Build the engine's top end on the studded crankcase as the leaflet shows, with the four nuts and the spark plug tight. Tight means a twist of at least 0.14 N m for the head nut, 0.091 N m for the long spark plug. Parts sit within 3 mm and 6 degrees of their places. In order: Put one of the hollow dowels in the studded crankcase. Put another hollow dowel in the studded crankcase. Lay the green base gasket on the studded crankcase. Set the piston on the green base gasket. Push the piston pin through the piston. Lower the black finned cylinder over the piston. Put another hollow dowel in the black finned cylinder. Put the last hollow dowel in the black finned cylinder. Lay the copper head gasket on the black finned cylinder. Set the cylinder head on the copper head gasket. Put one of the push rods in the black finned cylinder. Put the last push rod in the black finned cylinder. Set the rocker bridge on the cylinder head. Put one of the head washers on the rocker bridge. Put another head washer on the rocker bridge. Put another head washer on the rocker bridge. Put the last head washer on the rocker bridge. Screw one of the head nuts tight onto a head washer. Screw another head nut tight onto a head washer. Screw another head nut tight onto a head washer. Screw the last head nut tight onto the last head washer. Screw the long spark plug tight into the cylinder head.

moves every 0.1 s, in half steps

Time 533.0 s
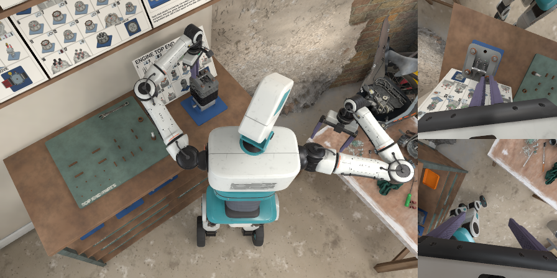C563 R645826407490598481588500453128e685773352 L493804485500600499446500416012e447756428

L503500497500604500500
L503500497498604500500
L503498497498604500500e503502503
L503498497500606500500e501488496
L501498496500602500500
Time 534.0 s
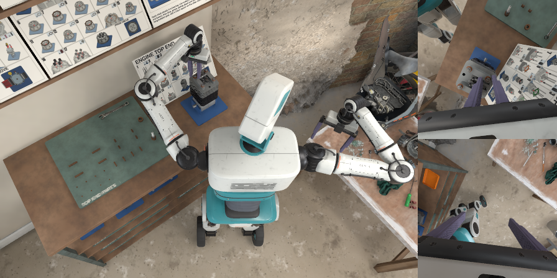C563 R645826407490598481588500453128e685773352 L493804484499600499404500529019e447756428

hold
hold
hold
hold
L500500500502484500500
L500500500502462500500
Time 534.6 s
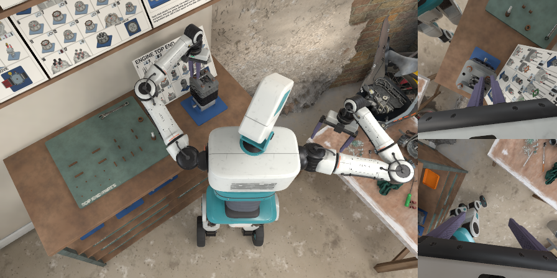C563 R645826407490598481588500453128e685773352 L493804484499600500403499525018e447756428

L500500500500432500500
L500500500500406500500
L500498500500394500500
L500498500500392500500
L500500500500390500500e501486494
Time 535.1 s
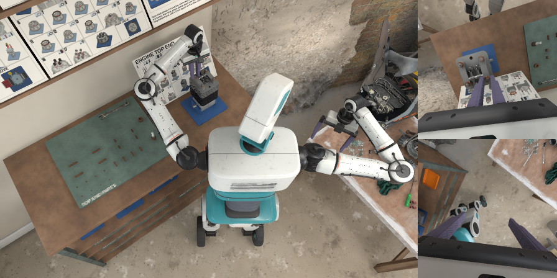C563 R645826407490598481588500453128e685773352 L493804485499600499417499444018e447755427

L500502500500390500500
L500500500500392500500
L500500500500392498500
L500500500500390498500e500486494
L500500500500390500500
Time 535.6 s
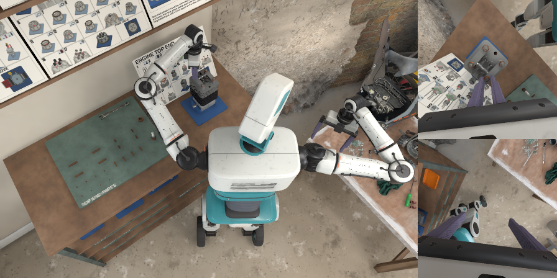C563 R645826407490598481588500453128e685773352 L492804485501600499506499400018e447752426

L502500500500392500500
L500500500500392500500
L500498500500390498500
L500500498500390500500e502482490
L500500500500392500500
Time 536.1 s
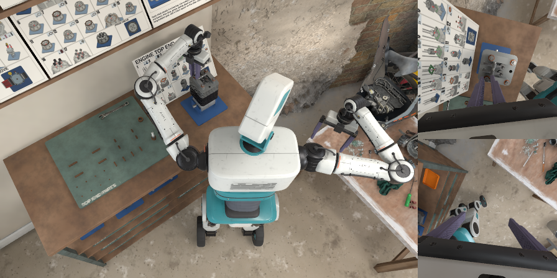C563 R645826407490598481588500453128e685773352 L492804485501600500588499453018e448748425

L500498500500392500500
L500500500500390500500
L500500500500390500500
L500500500500392500500e506482493
L500500500500392500500
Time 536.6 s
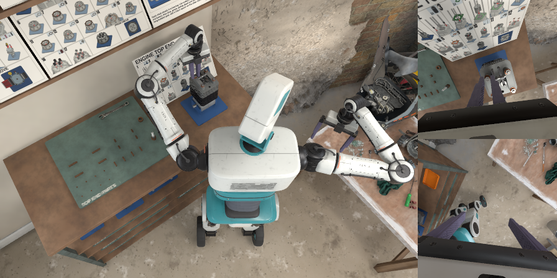C563 R645826407490598481588500453128e685773352 L492804484501600501586499552018e449744423

L500500502500390500500
L498500500500390500500
L498500500500392500500e508480492
L500500500500396500500
L500500500500420500500
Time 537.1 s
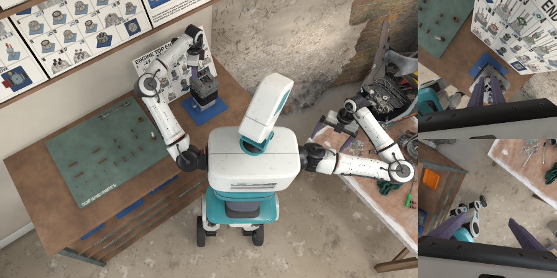C563 R645826407490598481588500453128e685773352 L492804484500600501501499600018e451740421

L500500500500450500500
L500500500500476500500
L500498500500492500500
hold
L500500500500500500482
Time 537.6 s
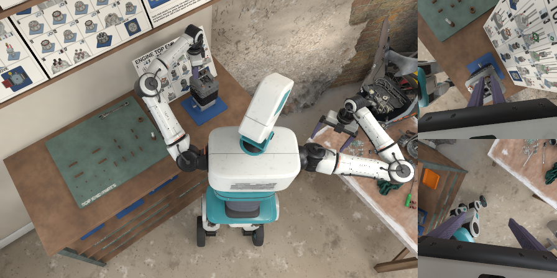C563 R645826407490598481588500453128e685773352 L492804484499600501477499597018e451738421

hold
hold
hold
L501500496498504500500
L501502496498518500500
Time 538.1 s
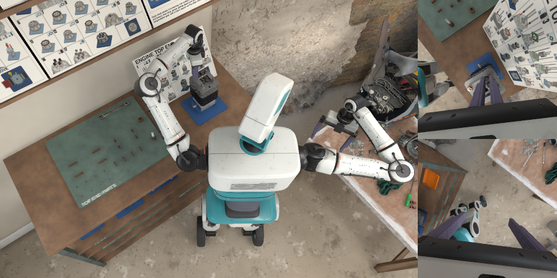C563 R645826407490598481588500453128e685773352 L492804484500600502478498598012e451739421

L503502497500536500500
L501502496500568500500
L501502496498596500500
L501502496498608500500
L501502496500610500500e495512505
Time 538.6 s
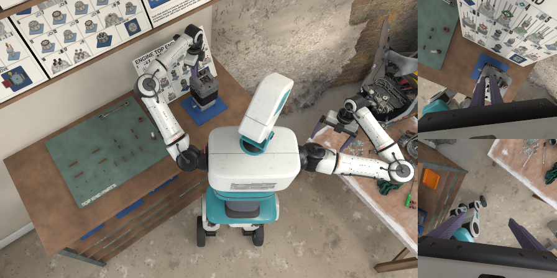C563 R645826407490598481588500453128e685773352 L492804484500600502544498590012e450742422

L501502496500610500500
L501502496500610502500
L501502496498612501500
L501502496498612500500
L501502496498610500500
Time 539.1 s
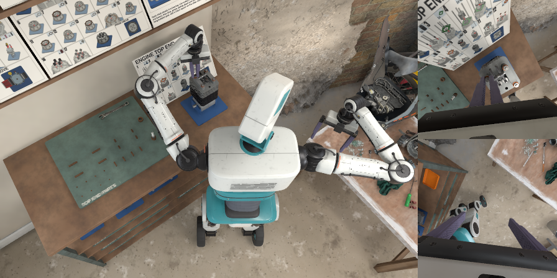C563 R645826407490598481588500453128e685773352 L492804485501600501600499509012e448746424

L501500496498610500500e497510503
L501500496498612500500
L501500496500612500500
L501500496500610500500
L501500496500610500500
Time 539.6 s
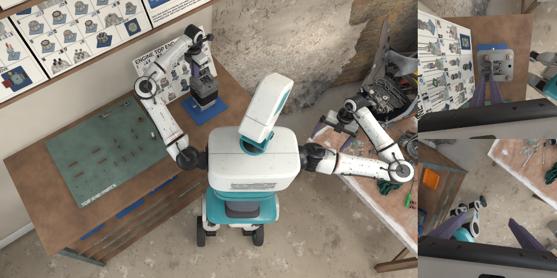C563 R645826407490598481588500453128e685773352 L492804485501600500559499419012e447750425

L500500498498612501500
L500500498500612502500e501508504
L500500498500610500500
L500500498500610500500
L500500498498610500500
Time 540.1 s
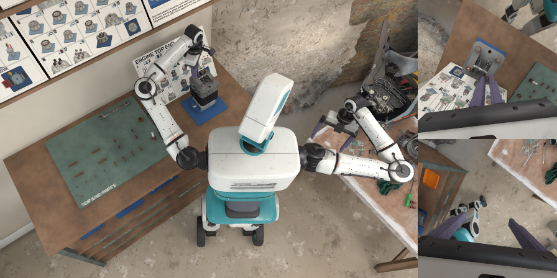C563 R645826407490598481588500453128e685773352 L493804485500600500460500408012e447753427

L500500498498608500500
L500500498500608500500e500504502
L500500498500610500500
L500500498500610502500
L500500498500604502500
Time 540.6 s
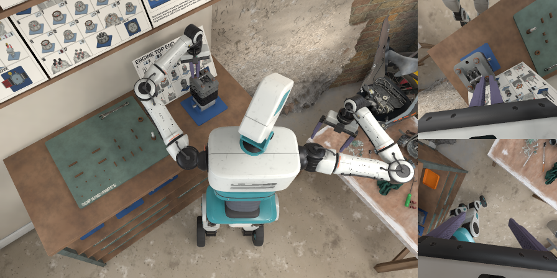C563 R645826407490598481588500453128e685773352 L493804485499600500401499487012e447756428

L501500496500580500500
L501500496500552500514
L501500496500526500506
hold
hold
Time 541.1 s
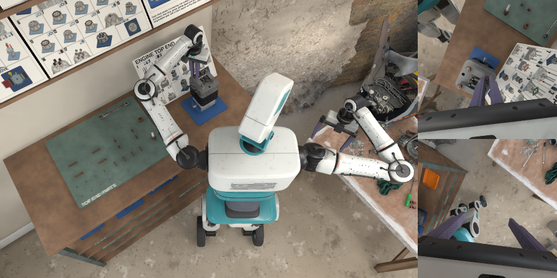C563 R645826407490598481588500453128e685773352 L493804484499600501405499530018e446757428

hold
hold
hold
hold
hold
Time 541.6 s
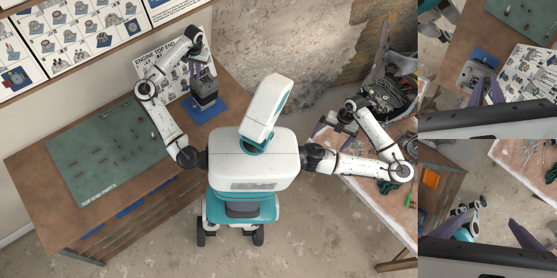C563 R645826407490598481588500453128e685773352 L493804484499600500404499529018e446757428

L500500500500482500500
L500500500500462500500
L500500500500432500500e501488496
L500500500500406500500
L500500500500394500500
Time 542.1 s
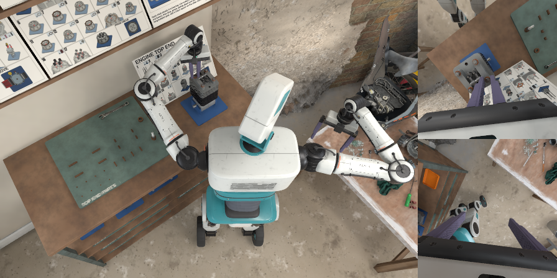C563 R645826407490598481588500453128e685773352 L493804484499600500404499472018e446756428

L501500502500392498500
L500500502500390498500
L500500500498390500500e503486495
L500500500498390500500
L500500500500392500500
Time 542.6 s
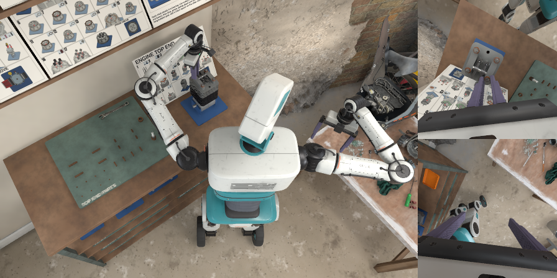C563 R645826407490598481588500453128e685773352 L493804485500600499475499403018e447753427

L500500500500392500500
L500498500500390500500
L500500500500390500500e500482492
L500500500500392500500
L500500500500392500500
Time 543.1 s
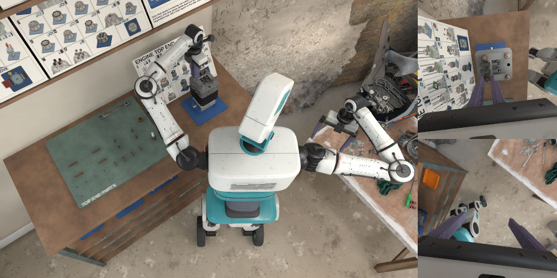C563 R645826407490598481588500453128e685772352 L492804485501600499570499428018e448749426

L500502500500390500500
L500500500500390500500
L500500498500392500500e502482490
L500500500502392500500
L500500500500392500500
